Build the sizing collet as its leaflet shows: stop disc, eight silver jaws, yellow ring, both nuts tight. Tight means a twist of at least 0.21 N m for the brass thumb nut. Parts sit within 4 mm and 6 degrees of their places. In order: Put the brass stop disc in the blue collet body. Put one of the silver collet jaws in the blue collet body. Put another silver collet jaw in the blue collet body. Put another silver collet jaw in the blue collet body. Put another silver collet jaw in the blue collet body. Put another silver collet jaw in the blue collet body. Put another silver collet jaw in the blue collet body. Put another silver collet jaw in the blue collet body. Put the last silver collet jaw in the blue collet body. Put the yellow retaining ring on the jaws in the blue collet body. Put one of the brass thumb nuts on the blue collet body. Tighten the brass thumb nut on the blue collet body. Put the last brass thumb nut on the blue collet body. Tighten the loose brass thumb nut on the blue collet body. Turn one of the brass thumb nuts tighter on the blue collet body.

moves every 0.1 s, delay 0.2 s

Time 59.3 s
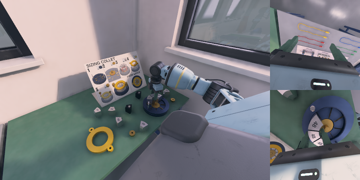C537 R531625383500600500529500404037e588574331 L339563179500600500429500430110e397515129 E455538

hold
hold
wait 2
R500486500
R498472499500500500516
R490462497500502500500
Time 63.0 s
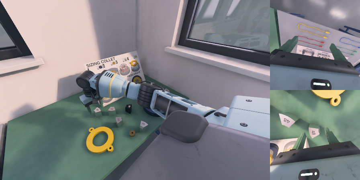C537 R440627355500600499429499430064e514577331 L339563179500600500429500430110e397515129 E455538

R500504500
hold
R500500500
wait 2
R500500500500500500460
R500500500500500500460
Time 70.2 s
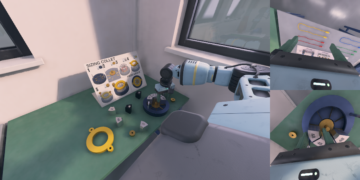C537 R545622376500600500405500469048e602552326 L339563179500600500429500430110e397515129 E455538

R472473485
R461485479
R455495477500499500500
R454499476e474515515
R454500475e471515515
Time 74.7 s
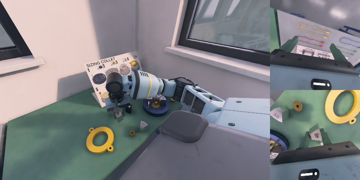C537 R477616338500600500406500465037e553575340 L339563179500600500429500430110e397515129 E455538

R500492500
hold
hold
R507488504
R515478509e516480504
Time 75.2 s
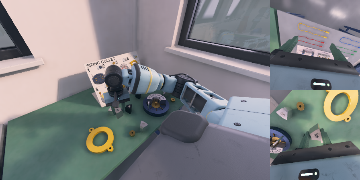C537 R477610338500600500406500465037e553572342 L339563179500600500429500430110e397515129 E455538

R527479518500501501500e529477503
R537488525500502500500e538484499
R542494530e541488496
R543496532500501500500
R544498531
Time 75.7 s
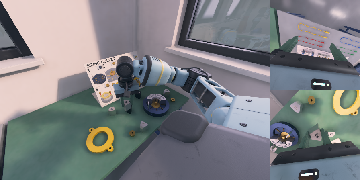C537 R493603349500600500406500467037e568563341 L339563179500600500429500430110e397515129 E455538

R544499529500501500500
R544500526500502499500
R540501522
R531499518501501500500
R522499515
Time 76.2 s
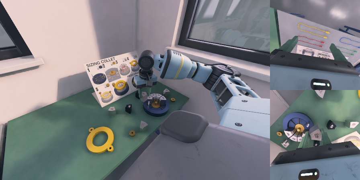C537 R516603363500600499405500469037e587557335 L339563179500600500429500430110e397515129 E455538

R515503512
R511510508
R506515505
R502517501
R500511499
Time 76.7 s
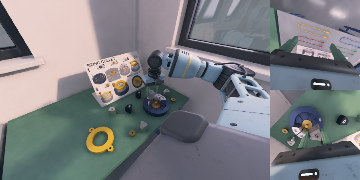C537 R524607369500600500405500470037e593556333 L339563179500600500429500430110e397515129 E455538

hold
hold
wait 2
R499501500
R498504500
R498506500
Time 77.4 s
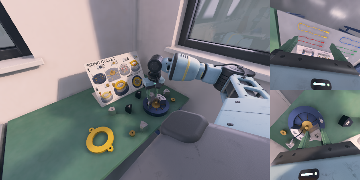C537 R524610369500600500405500470037e593557332 L339563179500600500429500430110e397515129 E455538

R498507500
R499514500
R499521500
R500522500
R501517501
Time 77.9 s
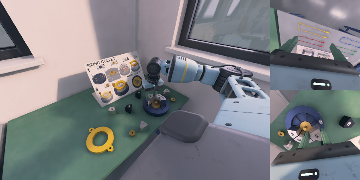C537 R523617369500600500405500470037e592559333 L339563179500600500429500430110e397515129 E455538

R501513501
R501510500
R500507499
hold
hold
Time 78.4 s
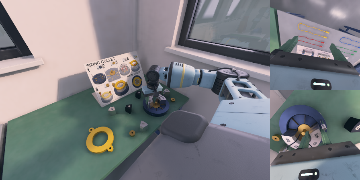C537 R524625369500600500405500470037e591561333 L339563179500600500429500430110e397515129 E455538

R500500500500500500514
R500500500500500500512
hold
hold
hold
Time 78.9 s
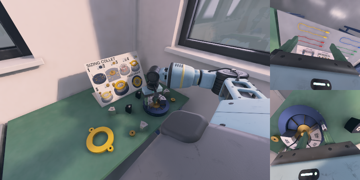C537 R524625369500600500405500470049e591561333 L339563179500600500429500430110e397515129 E455538

hold
R499487500
R497473499500500500515
R492464498
R486464497499497500500
R474475496499485500500
R463488494500474500500
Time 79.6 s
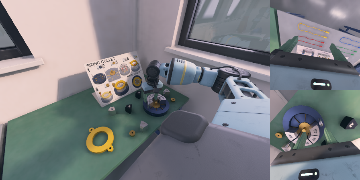C537 R522614369500600500405500469064e590559334 L339563179500600500429500430110e397515129 E455538

R454495492500468500500e463509514
R451497492500468500500
R449499491500469500500
R448503489500469500500
R449503489501470500500
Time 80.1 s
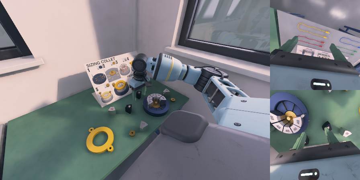C537 R502608366500600500427500431064e575563340 L339563179500600500429500430110e397515129 E455538

R450502489501469500500
R451501490500468500500
R453503492500469501500
R461512494500476501500
R474521497500486500500
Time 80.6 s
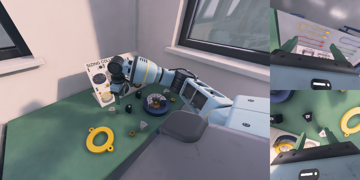C537 R472609360500600499483500401064e544567343 L339563179500600500429500430110e397515129 E455538

R487525499501493500500
R496523500e498506498
R500513500
R501504500
hold
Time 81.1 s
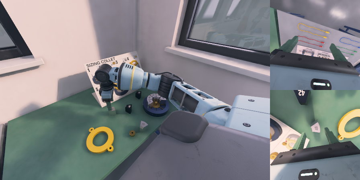C537 R463620359500600500503500400064e537570341 L339563179500600500429500430110e397515129 E455538

R500500500
hold
hold
R501510499
R502521499
R502524500
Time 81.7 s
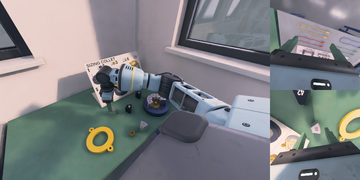C537 R463622359500600500503500400064e538571341 L339563179500600500429500430110e397515129 E455538

R500520502
R500512501
R500504500
hold
hold
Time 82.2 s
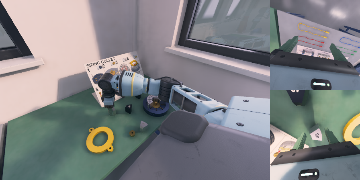C537 R463630359500600500503500400064e538575340 L339563179500600500429500430110e397515129 E455538

R500500500499500500460
R500500500499500500460
R500500500500500500460
hold
hold
R500500500500500500460
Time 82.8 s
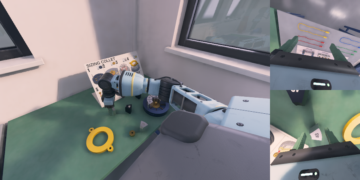C537 R463630359500600500503500400063e538575340 L339563179500600500429500430110e397515129 E455538

R500500500500500500460
R500500500500500500490
R500494501500500500490
R500482501500500500490
R499468500
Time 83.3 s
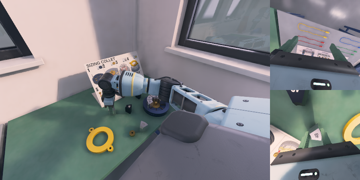C537 R463630359500600500503500400037e538575340 L339563179500600500429500430110e397515129 E455538

R500460498
R500462498
R499469499
R499481500
R500491499
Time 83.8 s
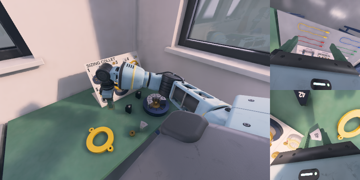C537 R463614358500600500503500400037e538568342 L339563179500600500429500430110e397515129 E455538

hold
hold
hold
R508488502
R518477503500501500500e516488505
